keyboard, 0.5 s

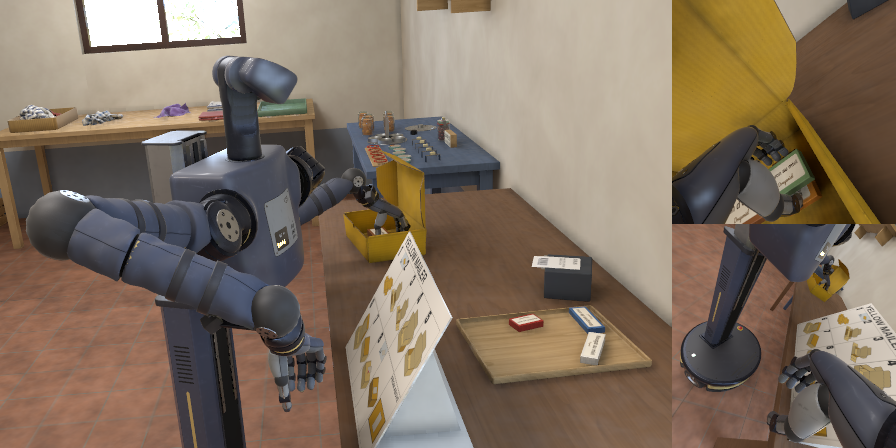R -111 602 985, 0 100 0, 15 0 99, 42, tips 15 18 124, 21 75 126, 4 75 125, -12 75 121, -28 78 109. L 126 698 1976, 0 100 0, -97 0 -24, 54, tips 15 -12 124, 21 -81 126, 4 -81 125, -12 -81 122, -28 -82 109. Base. Camera 1517, -2 31 95, 100 6 0

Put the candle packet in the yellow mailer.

R> x1 L> a1 r21 x1 thumb 0 -1 0
